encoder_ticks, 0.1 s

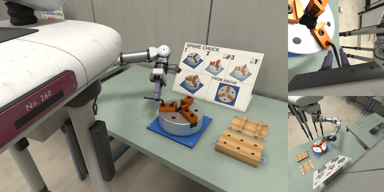R joints -34 94 85 100 39 105 12, 569 -166 992, -72 -8 -69, -69 -1 73, 23. Torso joints 608. Base. Camera -150 -406 1463, 79 33 -52, 36 -93 -4
1666,3118,3016,3190,2492,3241,2190,23,608,0,0,2048

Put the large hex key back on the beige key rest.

1678,3084,3033,3150,2442,3276,2197,20,608,0,0,2048
